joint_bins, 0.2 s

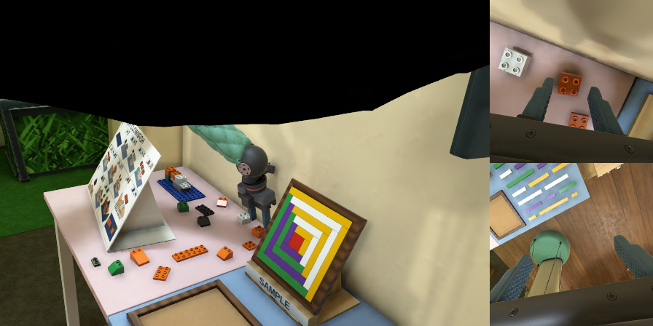R joints 65 71 -41 122 -84 115 -132, 599 -435 617, 0 0 -100, 0 -100 0, 110. L joints 73 40 -110 76 66 -51 71, 886 347 52, 24 10 -97, 37 -93 0, 47. Torso joints 885. Base. Camera 423 -633 672, 35 86 -38, 93 -35 6

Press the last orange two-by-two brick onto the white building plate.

128 128 128 128 128 128 128 255 127 127 128 126 128 129 127 110 128 128 128 128
